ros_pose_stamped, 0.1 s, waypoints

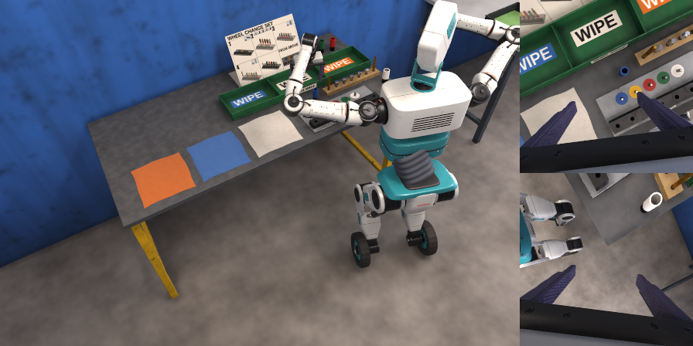R 381 -208 1008, 0 0 -100, 94 -35 0, 128. L 413 412 1019, 21 0 -98, 0 -100 0, 128. Base. Camera -1200 796 2264, 65 -4 -76, -16 -98 -8
right_pose: {position: {x: 0.3807, y: -0.2080, z: 1.0080}, orientation: {x: -0.823, y: -0.568, z: 0.001, w: 0.001}}
right_gripper: {position: 0.1280}
left_pose: {position: {x: 0.4132, y: 0.4116, z: 1.0192}, orientation: {x: 0.994, y: 0.001, z: 0.105, w: 0.001}}
left_gripper: {position: 0.1280}
base: {forward: 0.0000, left: 0.0000, turn_left: 0.000}

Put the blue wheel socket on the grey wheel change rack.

right_pose: {position: {x: 0.3810, y: -0.2085, z: 1.0081}, orientation: {x: -0.823, y: -0.568, z: 0.000, w: 0.003}}
left_pose: {position: {x: 0.4139, y: 0.4107, z: 1.0194}, orientation: {x: 0.995, y: 0.002, z: 0.100, w: 0.002}}
base: {forward: 0.0151, left: 0.0008, turn_left: 0.121}
